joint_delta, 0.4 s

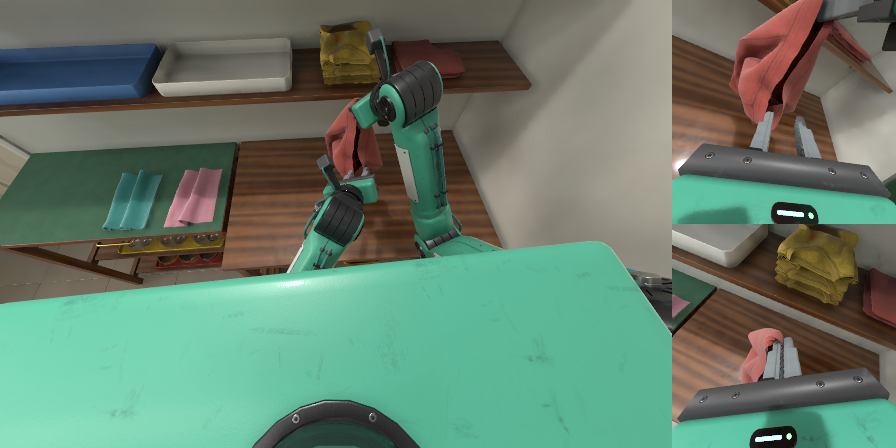R joints 32 7 -21 128 8 -104 -5, 595 -123 1177, 77 16 -61, 42 -86 30, 3. L joints 4 -8 -50 125 -27 -73 44, 475 -105 1075, 83 -34 -43, -18 -91 38, 30. Torso joints 756. Base. Camera 116 -8 1526, 44 -5 -89, -11 -99 0

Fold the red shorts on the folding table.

R500500500501500500501499 L536504484457500499546499 B500500500
